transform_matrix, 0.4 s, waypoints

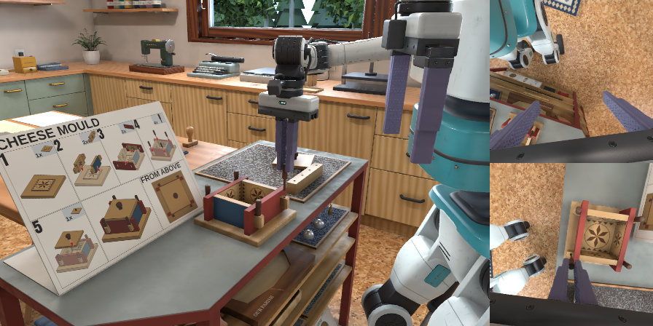R 419 -47 142, 0 0 -100, 86 -50 0, 11. L 262 271 305, 0 0 -100, 0 100 0, 128. Base. Camera 446 824 462, 7 -94 -34, -100 -8 0
right matrix: 0.504 0.864 0.000 0.419 0.864 -0.504 -0.001 -0.047 -0.001 0.000 -1.000 0.142; gripper: 0.011
left matrix: -1.000 0.000 0.000 0.262 0.000 1.000 0.000 0.271 0.000 0.000 -1.000 0.305; gripper: 0.128
base: 0.000 0.000 0.000

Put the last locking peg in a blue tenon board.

right matrix: 0.504 0.863 0.002 0.419 0.863 -0.504 0.002 -0.045 0.003 0.001 -1.000 0.132; gripper: 0.000
